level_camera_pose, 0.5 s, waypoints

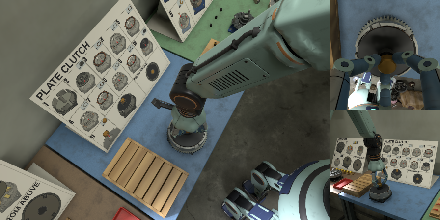R 32 656 232, 0 100 1, 77 0 64, 23, tips 0 -16 145, 19 11 146, -18 11 146. Base. Camera 747, -5 91 41, 100 6 0
R508664308500600501577500564023t500500500i500500500m500500500 B500500500

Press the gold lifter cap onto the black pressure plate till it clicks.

R508666308500600501577500564008t500519490i475486484m526487484
